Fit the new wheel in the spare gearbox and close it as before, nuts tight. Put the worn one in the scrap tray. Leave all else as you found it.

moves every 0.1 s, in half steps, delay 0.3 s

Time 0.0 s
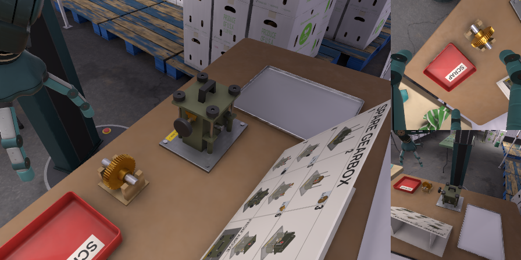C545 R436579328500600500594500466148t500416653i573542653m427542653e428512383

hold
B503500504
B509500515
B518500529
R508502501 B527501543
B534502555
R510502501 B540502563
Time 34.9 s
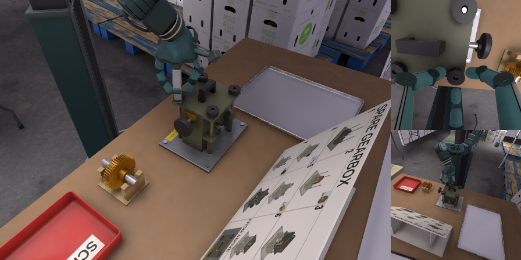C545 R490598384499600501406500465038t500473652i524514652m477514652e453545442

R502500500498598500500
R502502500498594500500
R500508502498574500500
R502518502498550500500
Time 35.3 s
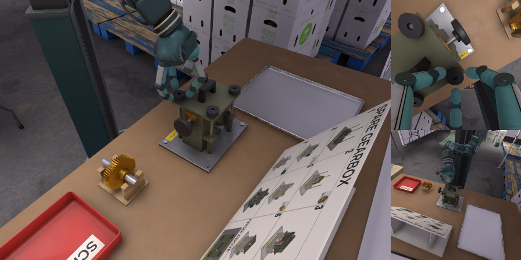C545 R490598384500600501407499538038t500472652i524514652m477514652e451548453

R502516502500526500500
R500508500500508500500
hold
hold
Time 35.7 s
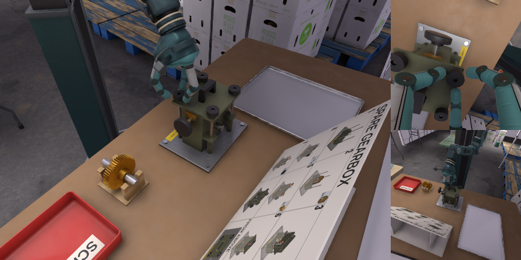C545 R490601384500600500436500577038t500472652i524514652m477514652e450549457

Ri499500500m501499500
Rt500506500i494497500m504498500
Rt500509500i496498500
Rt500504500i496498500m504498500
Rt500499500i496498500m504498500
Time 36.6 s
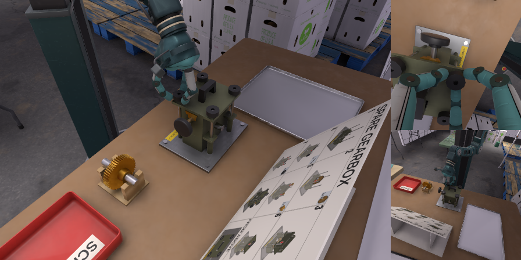C545 R490601384500600500437500578028t500477652i519511653m481511653e450549458

R500496500500488500500t500528484i467481475m532481475
R502492500500472500500i468482477m532482476
R502492500500454500500t500530482i465480473m535480472
R502492502500438500500t500533479i462478468m538478467
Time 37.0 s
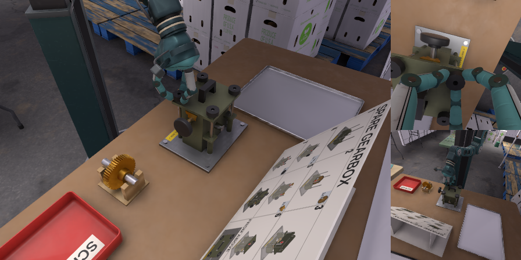C545 R490601384500600500435500576024t500480652i518510651m483510652e450549457

R502492502500430500500t500535476i459477463m541477462
R502492502500430498500m540477463
R502492502500430498500i460477464
R500492502500430500500
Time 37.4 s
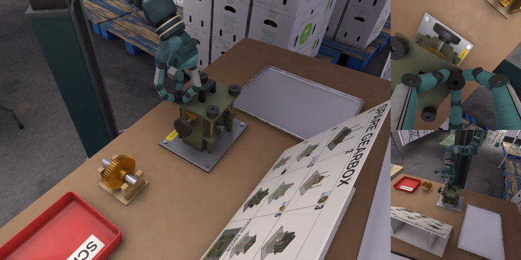C545 R490601384499600500409499541023t500480651i518510651m483510651e451548453

R500492502500428500500i459477463m541477462
R500492502500430500500
R500492502502430500500
R500492502502430500500
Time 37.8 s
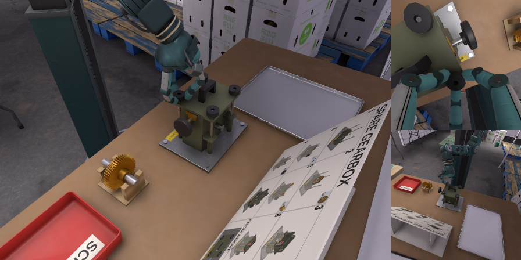C545 R490601384500600500401500488023t500481651i517510651m483510651e453546446

R498492502500430500500t500535476i459477462m542476461
R498492502500432500500
R498492502500454500500
R498492502500482500500
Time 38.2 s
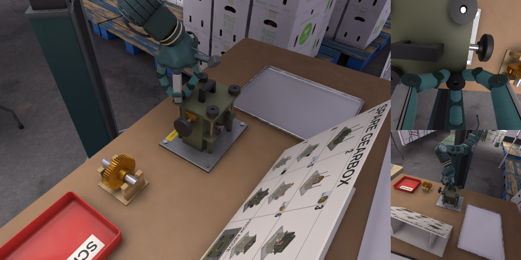C545 R490601384500600500421500439023t500481651i517510651m483510651e456543437

hold
Ri459478463m542477461
Rt500530481i464480470m538479469
Rt500514493i483491490m518490490
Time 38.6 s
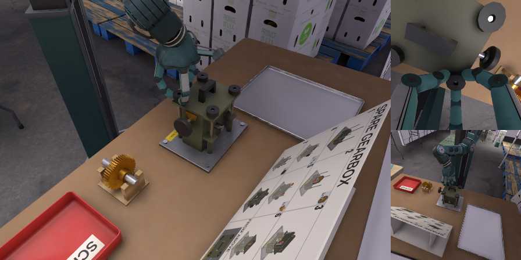C545 R490601384500600500435500424023t500481651i517510651m482510652e457542434

Rt500499500i500500501m500500501
Rt500499500i501500500m499500500
Rt500499500i501500500m499501500
Rt500499499i501500499m499500499
Rt500497499i502501499m498501499
hold
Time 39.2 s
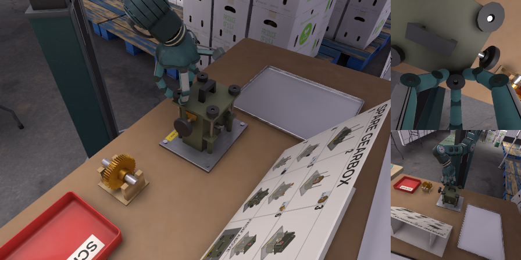C545 R490600384500600500435500424028t500478652i520511652m480511653e457542434

hold
Rt500499501i502501500m498501500
Rt500498501m498501500
R500494500500512500500i502501501m498501501
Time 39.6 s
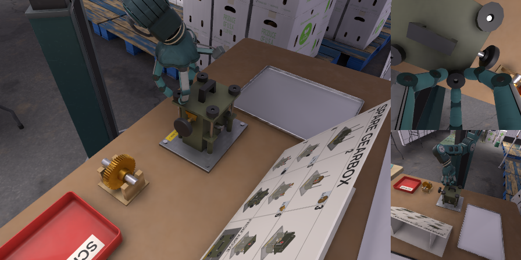C545 R490600384500600500435500424033t500475651i522512651m479512652e457542434

R500486500500530500500t500498501
R500488500500556500500
R498496500500582500500
R498500502500594500500
R500500502500596500500
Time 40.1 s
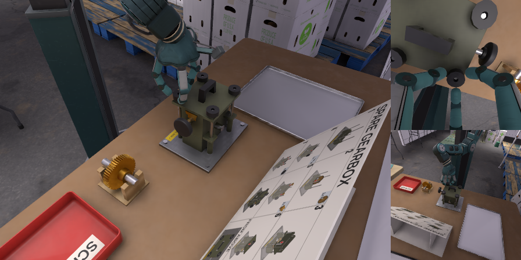C545 R490598384500600500424500436038t500473652i524514652m476514653e456543437

R500500500498596500500
R500498500498596500500
R500498502498598500500
R502500502498596500500
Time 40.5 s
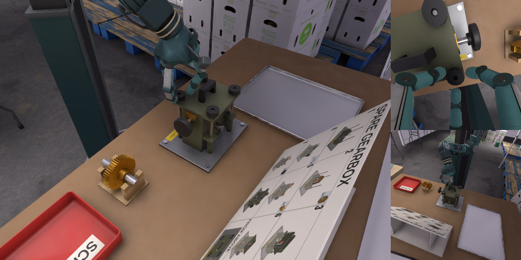C545 R490598384500600501400500501038t500472652i524514652m476514653e452547448

R502510502498576498500
R502518500500550498500
R500516500500526500500
hold
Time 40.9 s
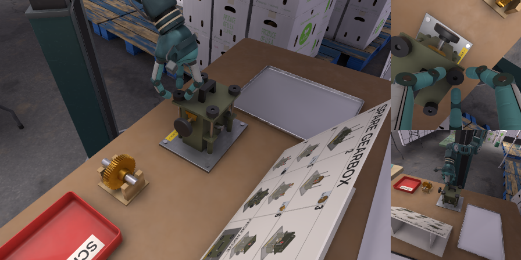C545 R490598384500600500426500567038t500472652i524514652m476514653e450548457

hold
hold
Rt500502500i499499500m502499500
Rt500505500i496498500m505497500
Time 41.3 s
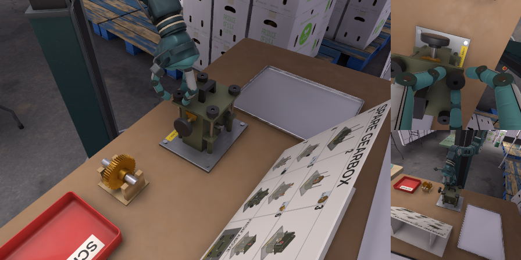C545 R490601384500600500438500579038t500472652i524514652m476514653e450549458

hold
Rt500505500i496498500m505497500
Rt500505500i496497500m504497500
Rt500502500i496498500m501500499
Rt500512495i485491492m517490491
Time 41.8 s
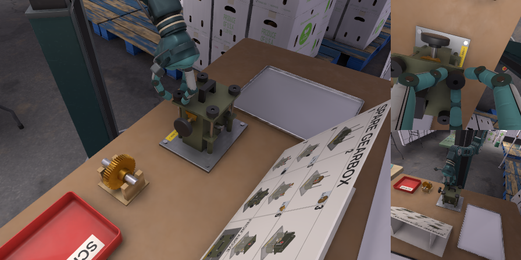C545 R490601384500600500438500578030t500477652i521512652m480512653e450549458

Rt500524486i471483479m531482478
Rt500523487i473484481m529483480
R500496500500488500500t500521488i475486483m527484482
R500492500500472500500t500522488i475485483
R500492500500454500500t500524486i472484480m530483479
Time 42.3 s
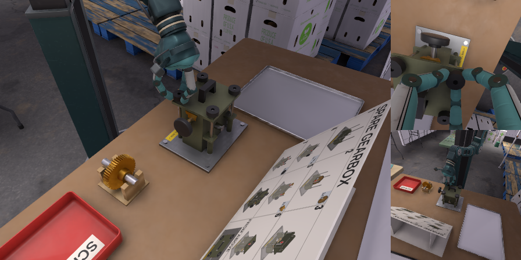C545 R490601384500600500438500578024t500479652i517510652m482510652e450549458

R500494500500438500500t500528483i468481475m534480474
R500494500500430500500t500531481i465480471m537478470
R500494500500428500500t500532479i463478468m538477467
R500494500500428500500
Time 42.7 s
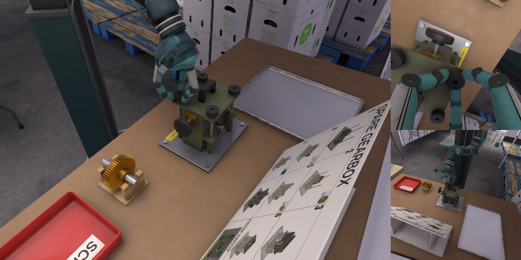C545 R490601384500600500419500559024t500479652i517510652m483510652e451548455

R502494500500430500500i463479469
R502494502500430498500
R502494502500430498500
R502494502500430500500t500532479i463478468m538477467
